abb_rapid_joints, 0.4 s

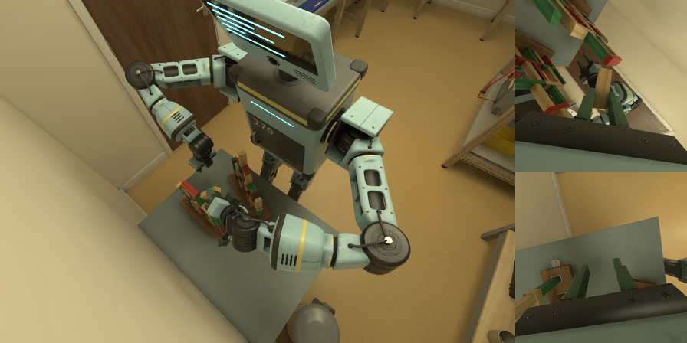R joints 111 42 -127 133 -105 77 2, 294 -235 112, 0 -25 -97, -100 -2 0, 44. L joints 108 41 -99 105 -30 44 55, 404 8 341, -20 -87 -45, 44 -50 75, 24. Torso joints 507. Base. Camera 534 324 1009, -36 -34 -87, -65 76 -3
T_ROB_R: MoveAbsJ [110.8,41.5,-127.0,133.1,-104.9,77.4,1.5], vmax, fine, tool0;
T_ROB_R: g_MoveTo 43.9;
T_ROB_L: MoveAbsJ [107.8,41.2,-98.8,105.1,-29.8,43.8,55.4], vmax, fine, tool0;
T_ROB_L: g_MoveTo 24.0;
Set_torso [506.7];
Set_base [0.0,0.0,0.0];

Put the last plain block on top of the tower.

T_ROB_R: MoveAbsJ [110.7,41.6,-127.0,133.1,-104.9,77.3,1.5], vmax, fine, tool0;
T_ROB_L: MoveAbsJ [128.9,27.8,-115.7,103.4,-23.3,30.0,103.8], vmax, fine, tool0;
T_ROB_L: g_MoveTo 14.4;
Set_base [0.0,-0.1,0.0];
